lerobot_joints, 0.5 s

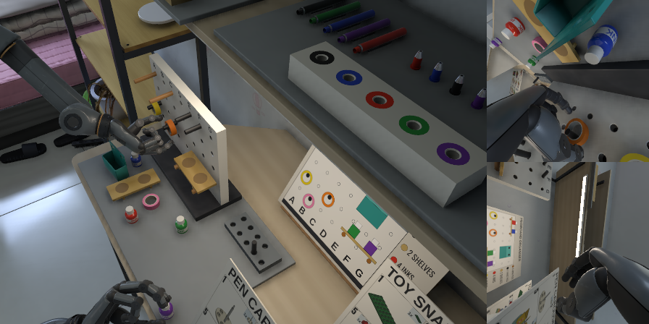R joints 25 88 -81 116 -72 -94 98, 489 -360 179, 79 -61 -1, 40 50 77, 27, tips 17 25 123, 26 69 125, 6 68 125, -13 40 67. L joints 83 67 -116 102 -48 -31 35, 661 140 136, 100 9 -1, -7 86 50, 36, tips 16 -10 123, 27 -82 125, 6 -44 75, -13 -40 67. Torso joints 729. Camera 476 -727 921, 30 62 -73, 90 -44 0
{"right_j1.pos": 25.3, "right_j2.pos": 87.6, "right_j3.pos": -80.9, "right_j4.pos": 116.1, "right_j5.pos": -72.0, "right_j6.pos": -93.6, "right_j7.pos": 97.7, "right_grip.pos": 28, "right_thumb_x.pos": 16.8, "right_thumb_y.pos": 25.3, "right_thumb_z.pos": 123.1, "right_index_x.pos": 25.5, "right_index_y.pos": 68.9, "right_index_z.pos": 124.7, "right_middle_x.pos": 5.6, "right_middle_y.pos": 68.2, "right_middle_z.pos": 124.7, "right_ring_x.pos": -13.1, "right_ring_y.pos": 40.0, "right_ring_z.pos": 66.6, "left_j1.pos": 82.8, "left_j2.pos": 66.7, "left_j3.pos": -116.4, "left_j4.pos": 102.1, "left_j5.pos": -48.5, "left_j6.pos": -31.5, "left_j7.pos": 35.3, "left_grip.pos": 38, "left_thumb_x.pos": 16.3, "left_thumb_y.pos": -9.9, "left_thumb_z.pos": 123.4, "left_index_x.pos": 26.7, "left_index_y.pos": -81.9, "left_index_z.pos": 124.7, "left_middle_x.pos": 5.6, "left_middle_y.pos": -43.5, "left_middle_z.pos": 74.5, "left_ring_x.pos": -13.1, "left_ring_y.pos": -40.2, "left_ring_z.pos": 66.5, "t1.pos": 729.0}

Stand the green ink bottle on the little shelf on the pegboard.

{"right_j1.pos": 25.4, "right_j2.pos": 87.7, "right_j3.pos": -80.9, "right_j4.pos": 116.1, "right_j5.pos": -72.0, "right_j6.pos": -93.6, "right_j7.pos": 97.7, "right_grip.pos": 28, "right_thumb_x.pos": 16.9, "right_thumb_y.pos": 24.5, "right_thumb_z.pos": 123.1, "right_index_x.pos": 25.6, "right_index_y.pos": 69.2, "right_index_z.pos": 124.8, "right_middle_x.pos": 5.6, "right_middle_y.pos": 68.2, "right_middle_z.pos": 124.8, "right_ring_x.pos": -13.2, "right_ring_y.pos": 40.2, "right_ring_z.pos": 66.4, "left_j1.pos": 82.7, "left_j2.pos": 68.9, "left_j3.pos": -117.9, "left_j4.pos": 108.1, "left_j5.pos": -46.4, "left_j6.pos": -35.1, "left_j7.pos": 31.1, "left_grip.pos": 38, "left_thumb_x.pos": 16.3, "left_thumb_y.pos": -9.9, "left_thumb_z.pos": 123.4, "left_index_x.pos": 26.6, "left_index_y.pos": -82.1, "left_index_z.pos": 124.7, "left_middle_x.pos": 5.6, "left_middle_y.pos": -43.6, "left_middle_z.pos": 74.5, "left_ring_x.pos": -13.4, "left_ring_y.pos": -40.2, "left_ring_z.pos": 65.8, "t1.pos": 729.0}
